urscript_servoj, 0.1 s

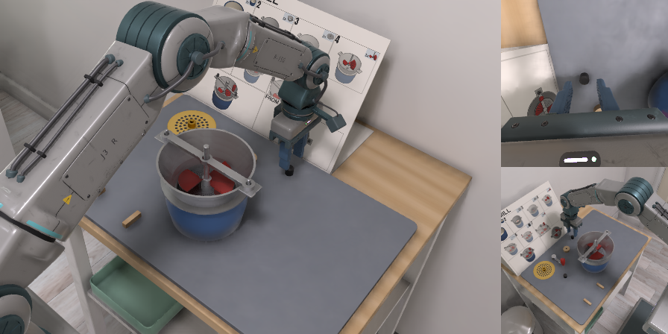R joints -6 60 -10 66 11 55 84, 713 4 60, 0 0 -100, -100 0 0, 38. Torso joints 530. Base. Camera -14 -419 857, 58 41 -71, 62 -78 5
servoj([-0.0990, 1.0550, -0.1802, 1.1487, 0.1930, 0.9558, 1.4711])
rq_move(167)
set_torso([0.530])
set_base([0.000, 0.000, 0.0000])

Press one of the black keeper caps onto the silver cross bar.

servoj([-0.0989, 1.0811, -0.1778, 1.1511, 0.1973, 0.9264, 1.4700])
